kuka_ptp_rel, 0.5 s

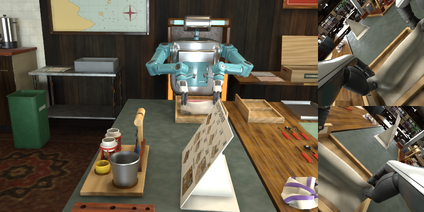R joints 76 18 -67 72 42 -75 47, 636 -96 96, -6 0 -100, 100 5 -6, 0, tips 17 36 124, 21 50 125, 4 48 124. L joints 76 21 -69 79 43 -77 51, 615 99 99, -6 0 -100, -100 6 6, 0, tips 14 -41 123, 22 -52 125, 4 -55 125. Torso joints 323. Base. Camera 2408 -156 601, -96 -5 -28, -6 100 1

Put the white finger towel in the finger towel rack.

R: PTP_REL {A1 -0.34, A2 -2.96, A3 -0.09, A4 -7.93, A5 0.19, A6 4.02, A7 -3.32}
L: PTP_REL {A1 -0.03, A2 -4.22, A3 -0.04, A4 -10.90, A5 0.46, A6 4.85, A7 -4.78}
